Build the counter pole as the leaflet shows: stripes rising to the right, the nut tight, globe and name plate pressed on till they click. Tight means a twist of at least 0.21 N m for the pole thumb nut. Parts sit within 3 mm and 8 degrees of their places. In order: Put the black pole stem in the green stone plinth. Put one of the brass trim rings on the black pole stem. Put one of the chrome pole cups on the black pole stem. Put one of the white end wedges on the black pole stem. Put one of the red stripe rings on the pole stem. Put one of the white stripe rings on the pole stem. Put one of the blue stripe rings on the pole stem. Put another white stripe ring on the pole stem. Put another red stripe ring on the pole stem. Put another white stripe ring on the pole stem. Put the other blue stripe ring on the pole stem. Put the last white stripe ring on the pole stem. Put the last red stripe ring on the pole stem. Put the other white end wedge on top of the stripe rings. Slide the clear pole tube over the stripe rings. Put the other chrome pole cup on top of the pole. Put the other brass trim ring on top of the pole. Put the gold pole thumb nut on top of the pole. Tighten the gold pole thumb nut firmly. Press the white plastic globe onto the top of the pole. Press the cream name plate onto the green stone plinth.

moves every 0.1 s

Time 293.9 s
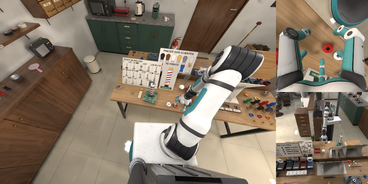C557 R604707350502600499409502541103t500440647i557481646m535548646r465548646l443481647e579552314

R500505499
R500511498500499500500
R500517498
R501520499500499500500
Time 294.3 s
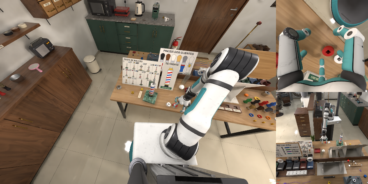C557 R604713349502600499408502540103t500440647i557481646m535548646r465548646l443481647e581555317

R501517499
R500511499
R500504498
hold
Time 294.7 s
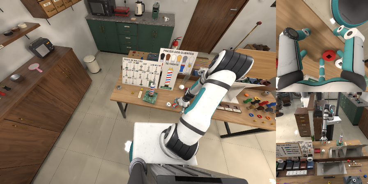C557 R604717349502600499408502539103t500440647i557481646m535548646r465548646l443481647e583559319

hold
Rt500502500i498501500m499498500r501499500l502501500
Rt500505500i495502500m497496500r503496500l505502500
hold
Rt500503500m498497500
Rt500506499i491503499m494492499r506493499l509503499
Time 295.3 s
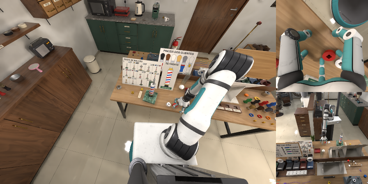C557 R604717349502600499408502539095t500445647i553483646m533545646r467545646l447483647e583559319

Rt500501500i499500500m499499500r501499500l501500500
Rt500501500i499500500m500499500l501500500
R499500500t500502501i499500501m499499501r501499501l501500501
R498500500t500503500i496501500m498497500r502496500l504501500
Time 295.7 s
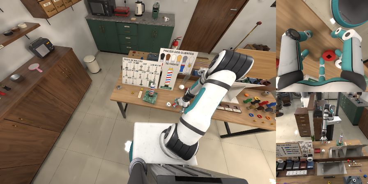C557 R604717349502600499408502539089t500447647i550484646m531542646r469543646l450484647e583559320

R497500500t500506499i491503499m494493499r506492499l509503499
R497500500t500509498i486505497m491488497r509488497l514505497
Rt500509498i488504497m492489497r508489497l513504497
Rt500509499i490503498m491490498r509490498l511504498
